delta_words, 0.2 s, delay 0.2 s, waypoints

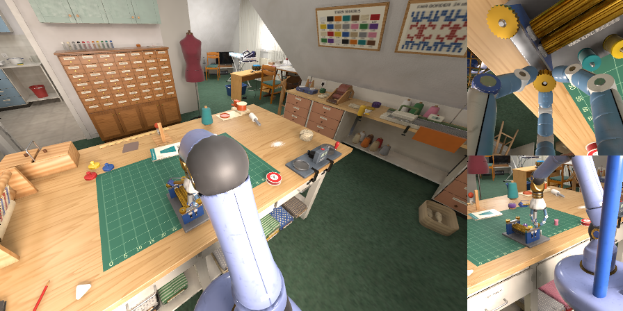R -146 581 464, 0 100 0, 43 0 90, 20, tips 0 -18 147, 16 9 146, -16 10 146. Camera 690, 0 60 80, 100 0 0

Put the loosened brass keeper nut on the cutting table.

R right 1 up 2 near 1 ccw 24 close 15t500514494i486489492m513491492
